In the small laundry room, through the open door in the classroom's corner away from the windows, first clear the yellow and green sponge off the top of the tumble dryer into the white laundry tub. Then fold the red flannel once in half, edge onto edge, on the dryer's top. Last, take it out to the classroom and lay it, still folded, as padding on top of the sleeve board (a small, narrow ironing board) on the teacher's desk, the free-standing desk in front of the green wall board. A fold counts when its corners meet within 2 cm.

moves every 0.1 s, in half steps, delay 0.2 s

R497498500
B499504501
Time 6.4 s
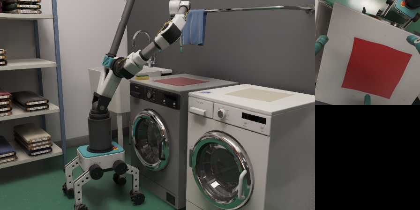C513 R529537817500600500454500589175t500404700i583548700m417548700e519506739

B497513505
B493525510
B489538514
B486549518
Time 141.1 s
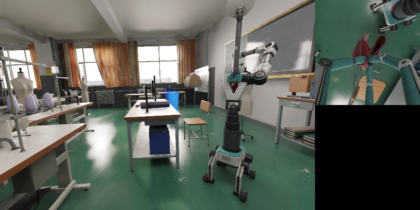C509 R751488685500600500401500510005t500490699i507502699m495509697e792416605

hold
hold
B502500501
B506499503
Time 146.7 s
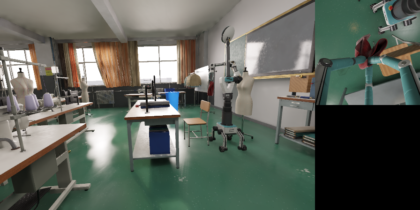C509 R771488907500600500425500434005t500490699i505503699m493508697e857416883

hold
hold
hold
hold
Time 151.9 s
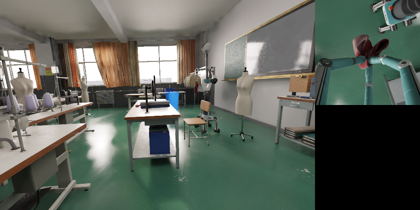C509 R760488999500600500427500432005t500490699i505503699m493508697e846416999

B514517537
B517520544
B519523550
B520525555
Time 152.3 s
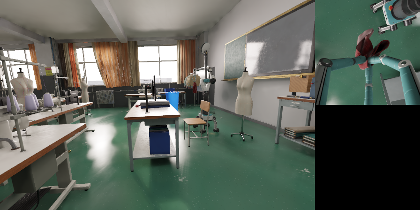C509 R745488999500600500433500426005t500490699i505503698m492508697e832416999

B522528561
B524530566
Rm505494498 B526532570
B527534574
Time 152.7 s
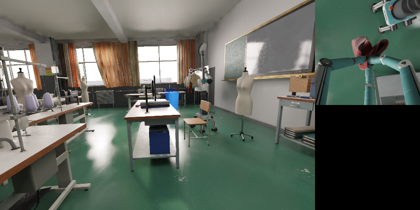C509 R719488999500600500445500416005t500490699i505503698m492508697e807416999

B528537578
B529538582
B530539584
B530540585
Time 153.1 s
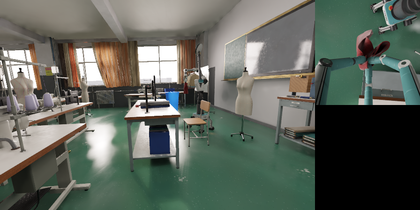C509 R684488999500600500464500407005t500490699i505503698m492508697e770416999

B530541586
B531541587
B531541588
B531541587
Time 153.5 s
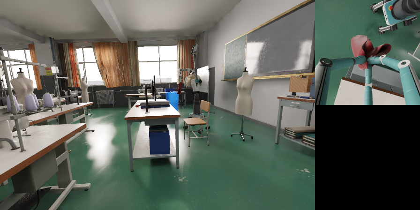C509 R647488999500600500489500401005t500490699i504503698m492508698e726416999

B530540585
B530539583
B529538582
B528536579
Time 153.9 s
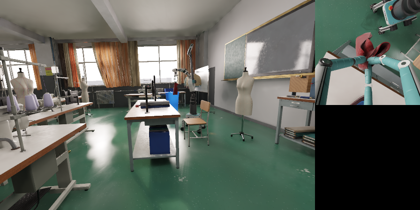C509 R614488999500600500514500401005t500490699i504503698m491507698e682416999

B526535575
B525533571
B524531566
B523528561
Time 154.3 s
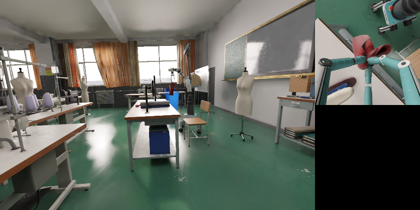C509 R592488999500600500537500407005t500490699i504504698m491507698e644416999

B521525556
B518523551
B516520544
B514517537
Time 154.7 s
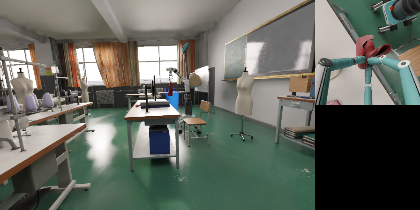C509 R580488999500600500553500415005t500490699i503504698m491507698e618416999

B512514531
B509511525
B506507517
B504504510
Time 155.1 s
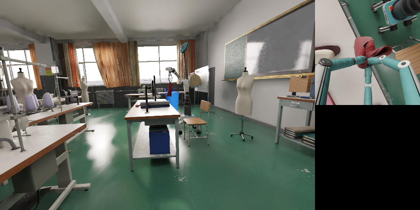C509 R575488981500600500562500422005t500490699i503504698m491507698e603416999

hold
hold
hold
hold
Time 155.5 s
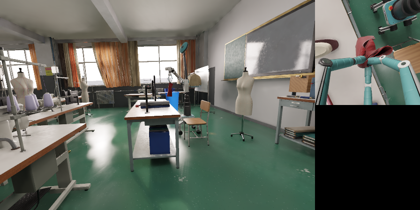C509 R574488975500600500565500424005t500490699i503504698m491507698e599416999

hold
hold
hold
hold
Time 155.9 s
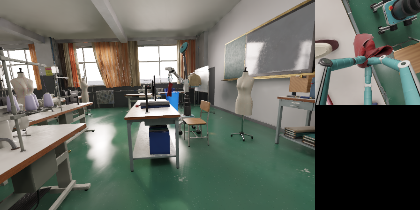C509 R574488976500600500565500424005t500490699i503504698m491507698e599416999

hold
hold
hold
hold
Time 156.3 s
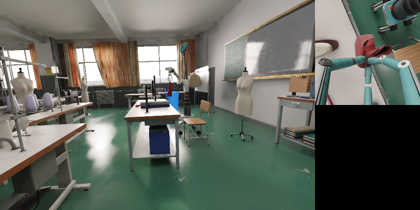C509 R574488976500600500565500424005t500490699i503504698m491507698e599416999

hold
hold
hold
hold
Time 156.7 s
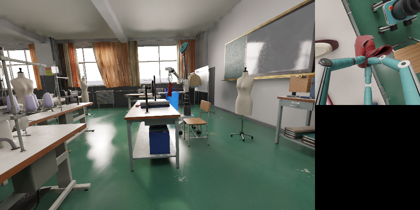C509 R574488976500600500565500424005t500490699i503504698m491507698e599416999

hold
hold
hold
hold
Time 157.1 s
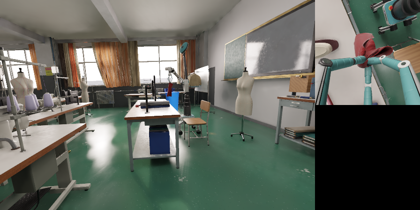C509 R574488976500600500565500424005t500490699i503504698m491507698e599416999

hold
hold
hold
hold
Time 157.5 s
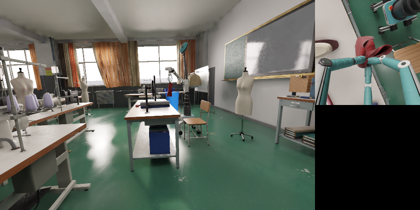C509 R574488976500600500565500424005t500490699i503504698m491507698e599416999

hold
hold
hold
hold
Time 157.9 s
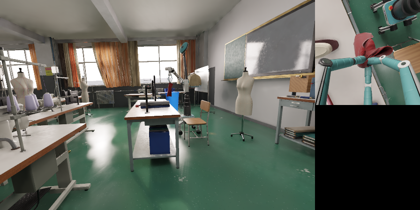C509 R574488976500600500565500424005t500490699i503504698m491507698e599416999

hold
hold
hold
hold
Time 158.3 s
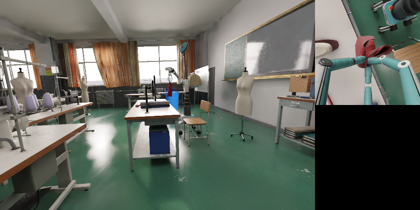C509 R574488976500600500565500424005t500490699i503504698m491507698e599416999

hold
hold
R502486498500490500500
R502474498500480500500
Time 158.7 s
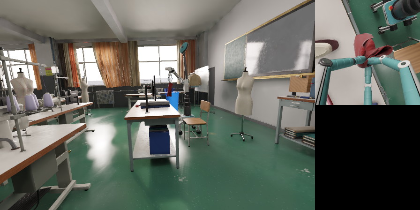C509 R574488976500600500565500424005t500490699i503504698m491507698e599416999

R502464498500468500500
R502462498500460500500
R502464496500454500500
R502468496500452500500
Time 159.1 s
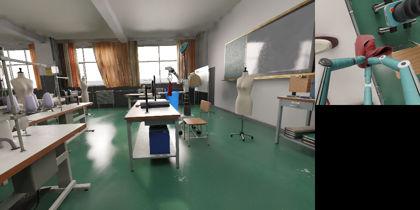C509 R574485976500600500572500431005t500490699i503504698m490507698e599416999

R502478496500446500500
R502488498502438502500
R502494498502428502500
R504496499500422500500
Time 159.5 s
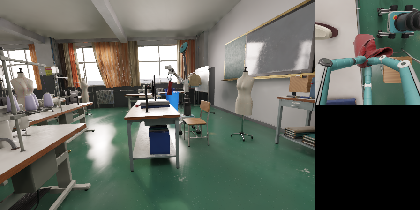C509 R574480976500600499588500453005t500490699i503504698m490507698e597418999

R504498497500418500500e475524503
R502500498500418500500
R502498498500418500500
R502498498500418500500
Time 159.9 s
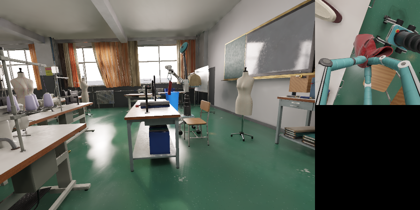C509 R574479976500600500600500496005t500490699i503504698m490507698e593422999

R502498498500418500500
R502498496500418500500
R504498497500418500500
R502498496500418500500e482522500
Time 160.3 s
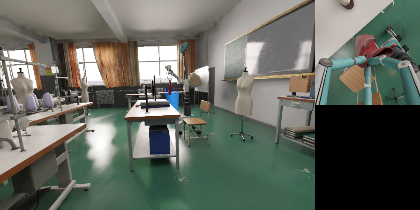C509 R574479976500600499590500543005t500490699i503504698m490507698e589426999

R502498498500418502500
R502498498500418502500
R504498497500418500500
R502500498502418500500e488514497
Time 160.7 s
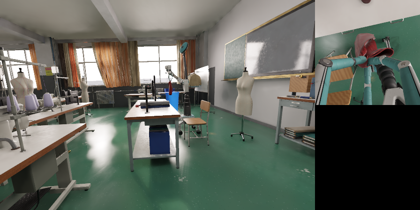C509 R574479976500600499560500580005t500491699i503504698m490506698e585430999

R502498496500418500500e496504498
R502498498500418500500
R504498499500418500500e500502502
R502498498500418500500e502498502
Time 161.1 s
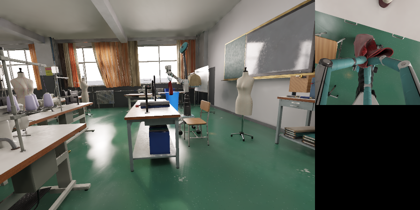C509 R574479976500600500515500599005t500491699i503504698m489506698e583432999

R502498498500418500500
R504496499500416500500e500500502
R502498498500416500500e500500502
R500498498500418500500
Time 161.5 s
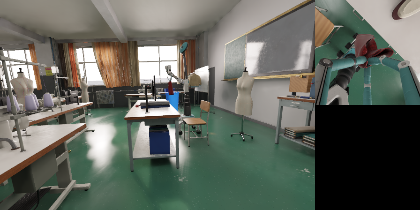C509 R574479976501600500467500594005t500491699i503504698m489506698e584432999

R502498496500418500500e498504502
R502498496500418500500e501500504
R502498496500418500500
R504498499500418500500e498502500
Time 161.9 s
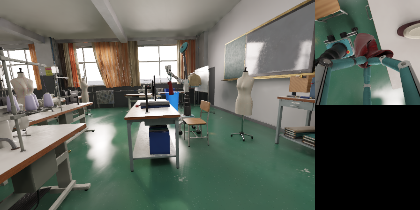C509 R574479976501600500426501568005t500492699i503504698m489505698e583433999

R504498499500418500500e500500502
R502498498500418500500
R502498498500426500500e498504502
R502498496500436500500e504496502
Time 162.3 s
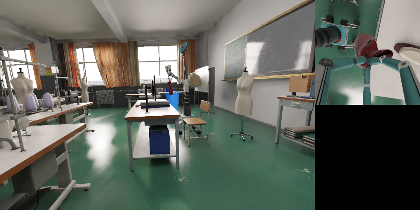C509 R574479976501600500403501525004t500492698i503504698m488505698e583432999

R500498496500448500500
R504498497500456500500
R504498499500462500500
R502500498500468500500
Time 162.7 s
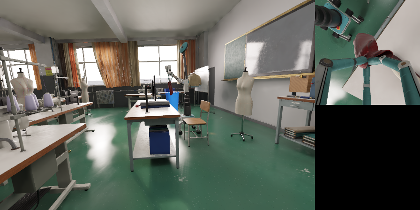C509 R574479976501600500401501485004t500492698i503504698m488505698e584432999

R502498498500478500500t500506498m510497497
hold
hold
hold
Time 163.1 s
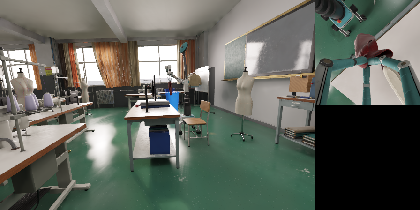C509 R574479976501600500406501466004t500493698i503504698m487505698e583433999

hold
hold
hold
R502500498
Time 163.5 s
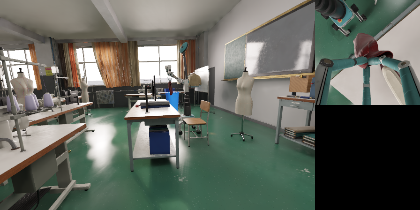C509 R574479976501600500407501464004t500493698i503504698m487505699e582433999

hold
hold
R502498498
hold
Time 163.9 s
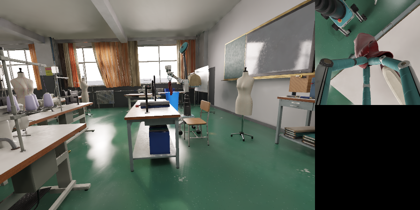C509 R574479976501600500406501465004t500493698i503504698m487505699e582434999

hold
B502501500
B510504501
B523510503
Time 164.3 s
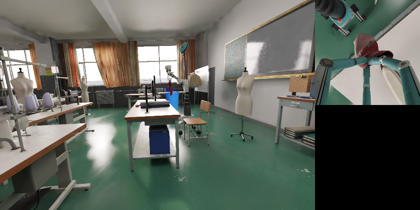C509 R574479976501600500406501465004t500493698i503504698m487505699e582434999

B537516504
B547521505
B552524505
B552523505
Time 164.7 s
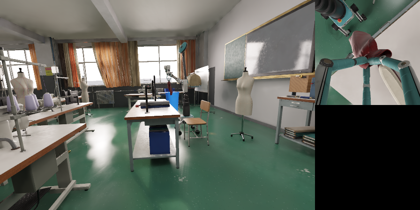C509 R566479973500600500407500464004t500493698i503504698m487505699e573434999

B546520505
B536515504
B522509502
hold
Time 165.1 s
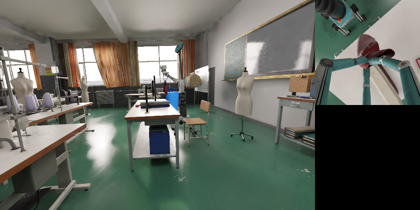C509 R544480959501600501407501463004t500493698i503504698m487505699e552433999

hold
hold
hold
hold
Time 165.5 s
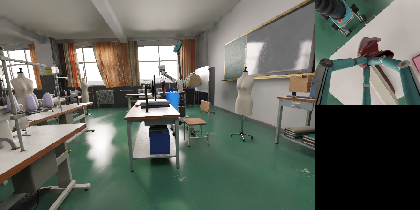C509 R540479957501600501407501462004t500493698i503504698m487505699e546433999

hold
hold
hold
hold
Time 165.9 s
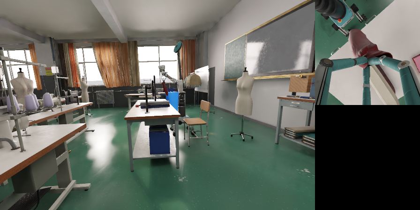C509 R540479958501600500407501462004t500493698i503504698m487505699e546434999

hold
hold
R489500511e504496517
R473502525e510490530
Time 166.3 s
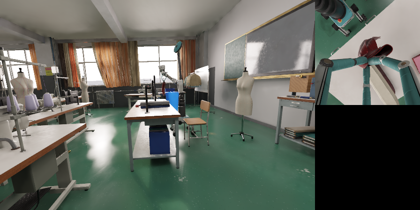C509 R540479957501600500407501462004t500493698i503504698m487505699e546434999

R452504546e506498545
R436506561e500510552
R427506570
R427506570
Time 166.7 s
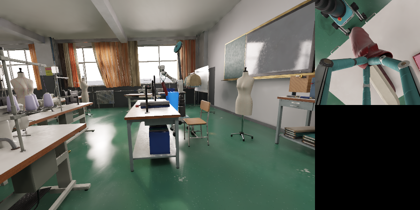C509 R536480961501600500407501462004t500493698i503504698m487505699e547432999

R438504559
R452504542
R475502523
R491500509
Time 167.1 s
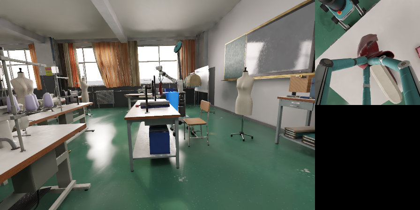C509 R523481973501600500407501462004t500493698i503504698m487505699e546436999

R500498500
hold
hold
hold
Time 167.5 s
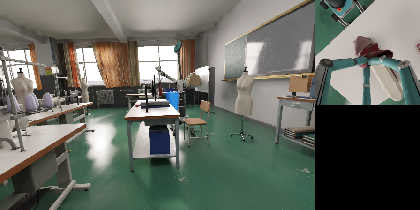C509 R520482977501600500407501462004t500493698i503504698m487505699e546437999

hold
hold
hold
hold
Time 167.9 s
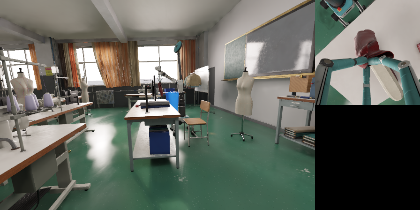C509 R520482976501600500407501462004t500493698i503504698m487505699e546437999

hold
hold
hold
hold
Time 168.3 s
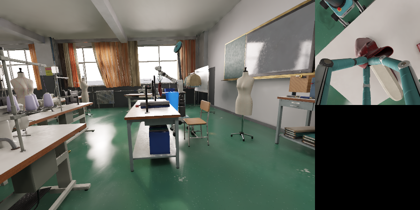C509 R520482976501600500407501462004t500493698i503504698m487505699e546437999

hold
hold
hold
hold
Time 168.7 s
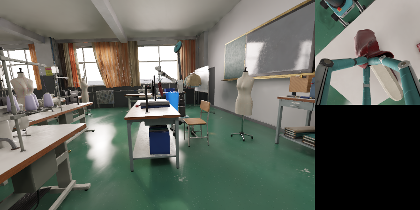C509 R520482976501600500407501462004t500493698i503504698m487505699e546437999

hold
hold
hold
hold
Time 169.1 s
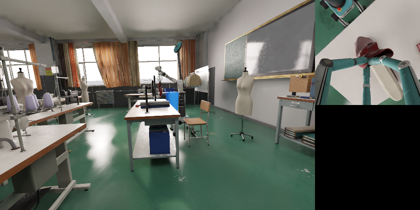C509 R520482976501600500407501462004t500493698i503504698m487505699e546437999

hold
hold
hold
hold
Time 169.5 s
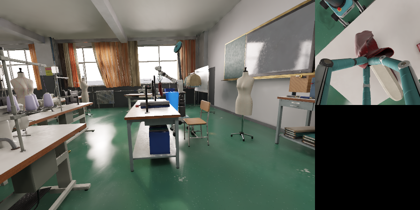C509 R520482976501600500407501462004t500493698i503504698m487505699e546437999

hold
hold
hold
hold
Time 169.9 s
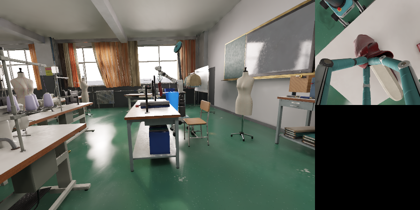C509 R520482976501600500407501462004t500493698i503504698m487505699e546437999

hold
hold
hold
R497510508
